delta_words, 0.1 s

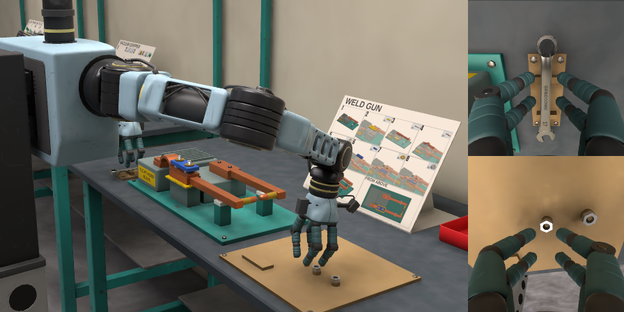R 162 571 1252, -16 98 -7, 39 0 -92, 24, tips 19 -20 131, 19 20 131, -19 20 131, -19 -21 131. L -319 570 1946, 0 100 0, -54 0 84, 27, tips 19 22 131, 19 -22 131, -19 -22 131, -19 22 131. Base. Camera 611, 0 27 96, 100 -1 0

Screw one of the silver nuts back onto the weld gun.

R down 3 near 1 ccw 1 open 1t500500500i500500500m500500500r500500500 L right 0 open 1t500500500i500499500m500499500r500501501 B500500500
